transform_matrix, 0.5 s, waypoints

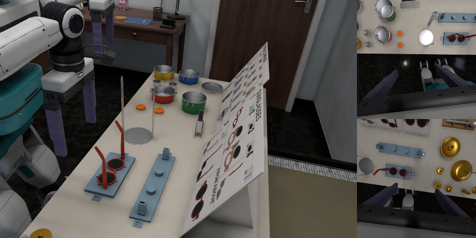R 364 -226 238, 0 0 -100, -15 -99 0, 128. L 309 211 292, 0 0 -100, 0 -100 0, 128. Camera 611 -797 659, -2 85 -53, 99 7 8
right matrix: 0.988 -0.152 0.004 0.364 -0.152 -0.988 0.002 -0.226 0.004 -0.003 -1.000 0.238; gripper: 0.128
left matrix: 1.000 0.001 -0.001 0.309 0.001 -1.000 -0.001 0.211 -0.001 0.001 -1.000 0.292; gripper: 0.128

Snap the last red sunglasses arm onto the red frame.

right matrix: 0.988 -0.152 0.001 0.360 -0.152 -0.988 0.000 -0.230 0.001 0.000 -1.000 0.239
left matrix: 1.000 0.001 -0.001 0.309 0.001 -1.000 0.000 0.210 -0.001 0.000 -1.000 0.292
